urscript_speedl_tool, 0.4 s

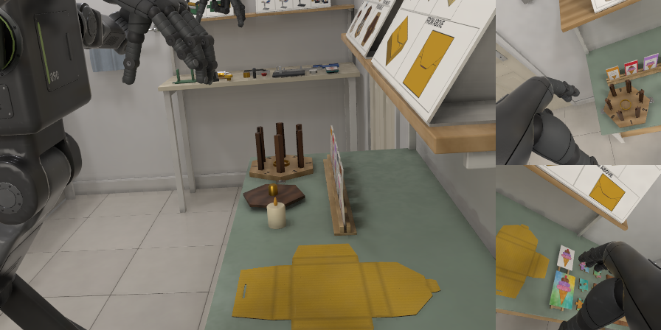R -112 96 700, 1 100 0, 94 -1 -33, 96, tips 15 -12 123, 21 106 124, 4 106 125, -13 107 122, -28 104 102. L -84 76 1493, -7 97 -21, -98 -11 -16, 96, tips 15 12 123, 24 -105 124, 6 -106 125, -10 -40 66, -22 -39 60. Camera 1259, -3 31 95, 100 9 0

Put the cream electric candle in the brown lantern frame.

speedl(in_tool([0.000, 0.000, 0.000, 0.00, 0.00, 0.00]), a=5) # right
rq_move(0) # right
set_thumb([0.000, 0.000, 0.000]) # right
set_index([0.000, 0.000, 0.000]) # right
set_middle([0.000, 0.000, 0.000]) # right
set_ring([0.000, 0.000, 0.000]) # right
set_little([0.000, 0.000, 0.000]) # right
speedl(in_tool([0.019, -0.084, 0.168, -0.21, 0.27, -0.28]), a=5) # left
rq_move(0) # left
set_thumb([0.000, 0.000, 0.000]) # left
set_index([0.000, 0.000, 0.000]) # left
set_middle([0.000, 0.000, 0.000]) # left
set_ring([0.000, 0.000, 0.000]) # left
set_little([0.000, 0.000, 0.000]) # left
